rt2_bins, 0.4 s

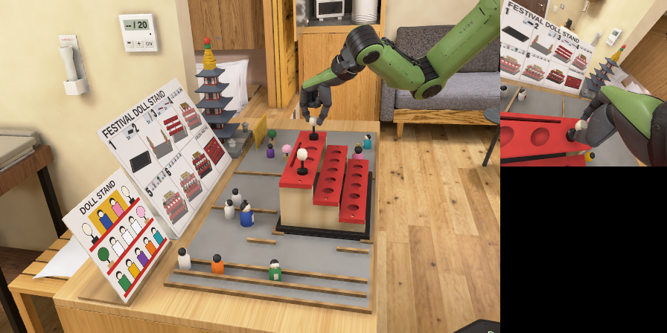R 475 -412 194, 9 -3 -100, 38 -92 7, 9, tips 15 30 124, 15 63 125, 6 44 69, -10 41 60. Base. Camera 1048 475 592, -36 -82 -45, -90 43 -7

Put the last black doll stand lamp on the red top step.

0 128 128 126 128 128 128 240 128 125 129 127 130 129 128 128 128 128 128 128 128 128 128
